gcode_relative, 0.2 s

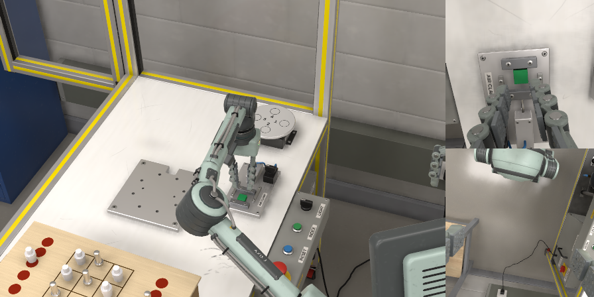R 330 44 401, 0 0 -100, 0 100 0, 116. L 511 564 78, 0 0 -100, -14 99 0, 25. Camera -692 83 1398, 67 30 -68, 37 -93 -4

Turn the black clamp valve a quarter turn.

T2 G91 G1 X4.2 Y-1.8 Z6.3 A0.0 B0.0 C5.5 S24.6
